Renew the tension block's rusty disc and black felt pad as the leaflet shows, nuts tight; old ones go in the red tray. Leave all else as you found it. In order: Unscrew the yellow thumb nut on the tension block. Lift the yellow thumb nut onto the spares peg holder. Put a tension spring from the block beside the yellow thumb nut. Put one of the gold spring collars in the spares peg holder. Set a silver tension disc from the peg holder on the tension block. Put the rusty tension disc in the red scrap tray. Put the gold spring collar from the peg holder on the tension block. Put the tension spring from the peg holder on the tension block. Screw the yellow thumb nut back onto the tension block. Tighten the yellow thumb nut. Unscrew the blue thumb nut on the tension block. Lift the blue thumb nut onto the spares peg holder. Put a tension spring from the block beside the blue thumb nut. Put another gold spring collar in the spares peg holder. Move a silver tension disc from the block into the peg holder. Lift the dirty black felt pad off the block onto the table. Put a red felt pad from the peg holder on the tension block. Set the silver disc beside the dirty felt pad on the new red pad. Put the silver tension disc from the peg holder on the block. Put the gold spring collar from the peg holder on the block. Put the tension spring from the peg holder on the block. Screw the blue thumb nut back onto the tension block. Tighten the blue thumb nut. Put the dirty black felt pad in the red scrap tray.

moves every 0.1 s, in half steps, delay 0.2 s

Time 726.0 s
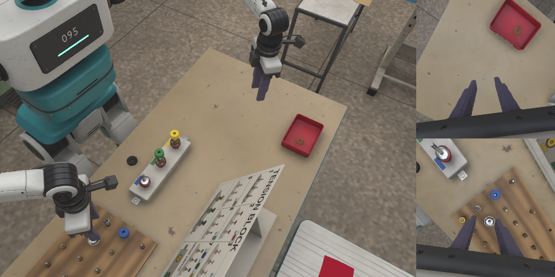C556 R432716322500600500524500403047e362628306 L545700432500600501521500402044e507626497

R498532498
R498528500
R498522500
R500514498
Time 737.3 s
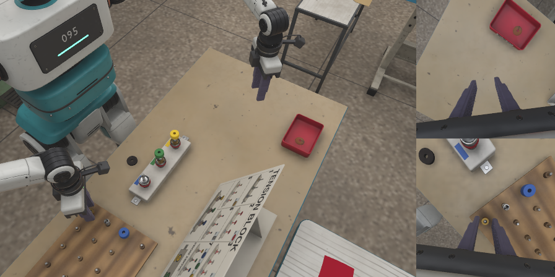C556 R424726338500600500524500403031e362631306 L545700432501600501521500402044e507626496

hold
hold
hold
R500500500500500500483
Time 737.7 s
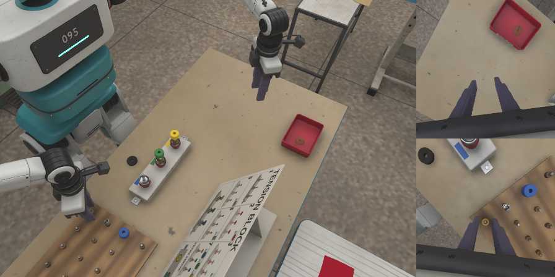C556 R424726338500600500524500403031e362632306 L545700432501600501521501402044e507626496

hold
hold
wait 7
R500496500
R500488500
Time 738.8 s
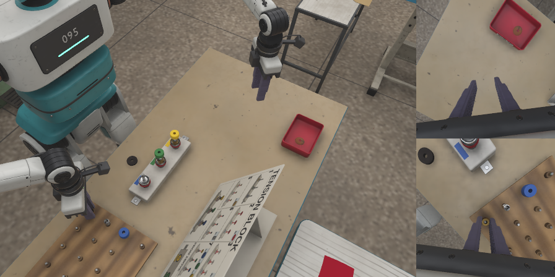C556 R424726338500600500524500403018e362632306 L545700432501600501521501402044e507626496

R500480500
R500472500
R504462501
R509454506
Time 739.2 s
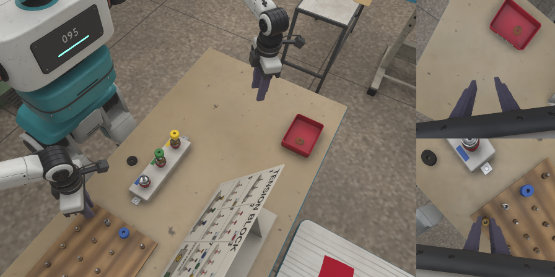C556 R424723338500600500524500403018e361631306 L545700432500600501521501402044e507626496

R521454515
R536458524
R548464533500500502500
R555472539e573470514
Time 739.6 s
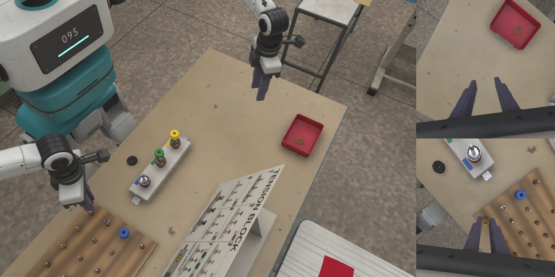C556 R428713340500600500524500403018e362628306 L545700432501600501521501402044e507626496

R557476539
R555478537
R552484534
R548492531
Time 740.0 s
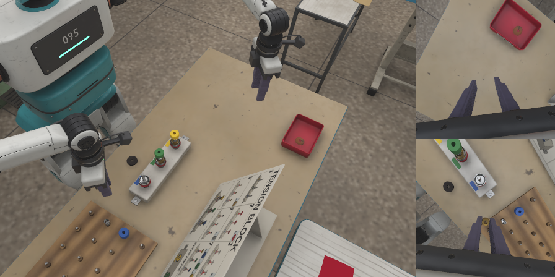C556 R440707348499600500524500403018e377622309 L545700432501600501521501402044e507626496

R547496529
R543498526
R540498523
R536500520
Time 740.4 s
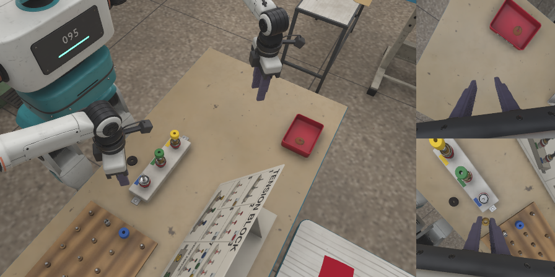C556 R451705355499600500524500403018e390620313 L545700432501600501521501402044e507626496

R531502517
R526504514
R518508510
R511512506
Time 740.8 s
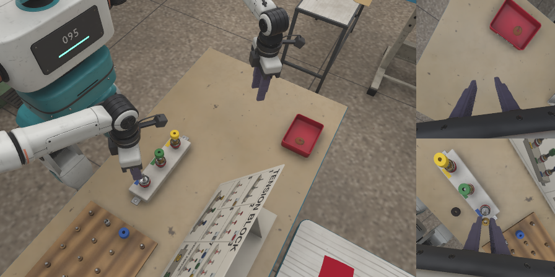C556 R458705359499600500524500403018e399620317 L545700432501600501521501402044e507626496

R503512503
R500508500
hold
hold
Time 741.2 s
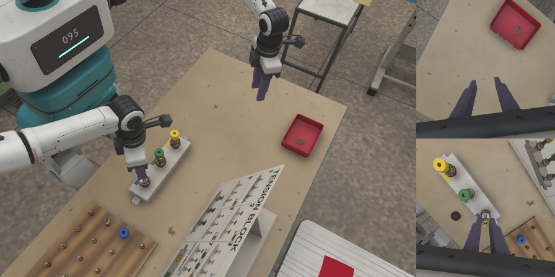C556 R460708361500600500524500403018e402622318 L545700432501600501521501402044e507626496

hold
hold
R500500500
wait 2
R500502500
R502504502
R502506502
R500506500
R500506500
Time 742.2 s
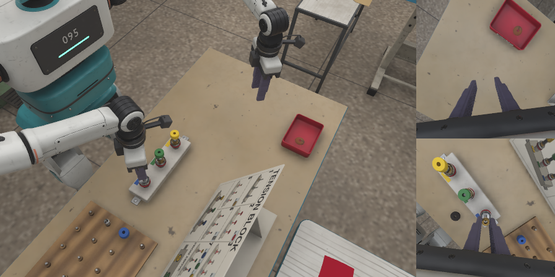C556 R460708361500600500524500403018e402622318 L545700432501600501521501402044e507626497

R500506502
R500506502
R500506500
R500506500
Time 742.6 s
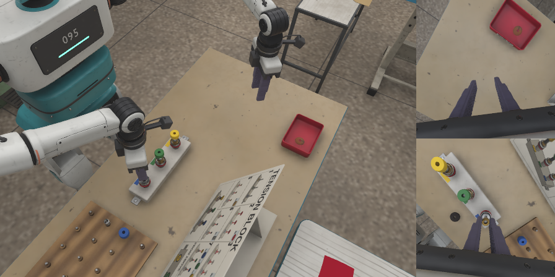C556 R460710361500600500524500403018e402623318 L545700432501600501521501402044e507626497

R500504500
R500502500
hold
hold
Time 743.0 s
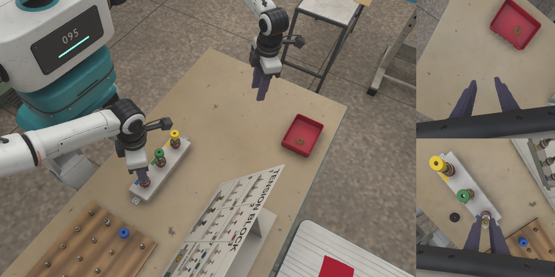C556 R460711361500600500524500403018e402623318 L545700432501600501521501402044e507626496

R500502500
R500506500e502494500
R498512500
R500514500
R500518500
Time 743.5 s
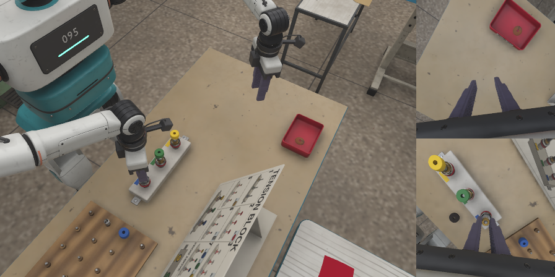C556 R460712361500600500524500403018e403623318 L545700432501600501521500402044e507626496

R500518500
R500516500
R500514500
R500510500
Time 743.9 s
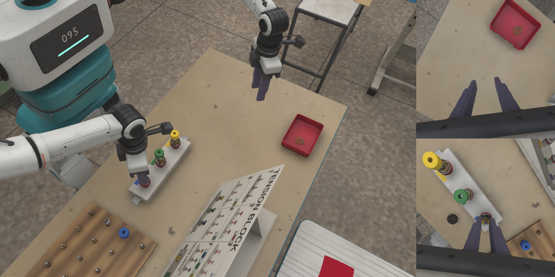C556 R460716361500600500524500403018e404624318 L545700432500600501521501402044e507626496

R500506500
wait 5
R500502500500500500514
R500502500500500500511
hold
hold
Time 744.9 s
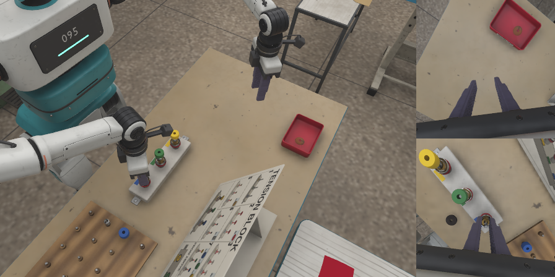C556 R460717361500600500524500403018e404625318 L545700432501600501521501402044e507626497

hold
hold
hold
hold
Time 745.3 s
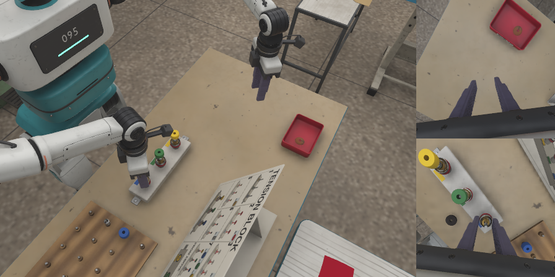C556 R460718361500600500524500403032e404626318 L545700432500600501521501402044e507626497

hold
hold
hold
R500494500
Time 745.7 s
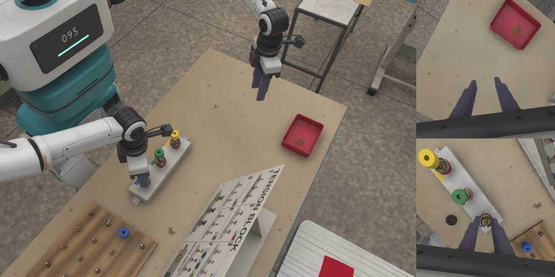C556 R460718361500600500524500403029e404626318 L545700432501600501521501402044e507626496

R500486500
R500474500
R498462500
R492454492
